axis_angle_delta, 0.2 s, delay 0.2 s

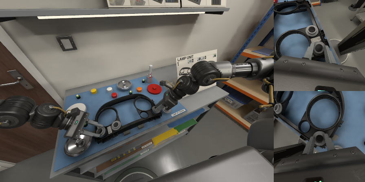R 421 -220 76, 16 50 -85, 82 -55 -17, 34. L 364 113 77, -17 -73 -66, -94 33 -12, 35. Base. Head -14 43. Camera 131 -21 519, 71 -18 -68, -25 -97 0

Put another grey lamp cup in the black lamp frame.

right position: -0.1 0.3 -1.3; gripper: 0.0
left position: 0.1 -0.3 -1.3; rotation: -0.08 -0.38 0.92 0.1; gripper: 2.5
base: 0.0 0.0 0.0
head: -0.1 -0.1
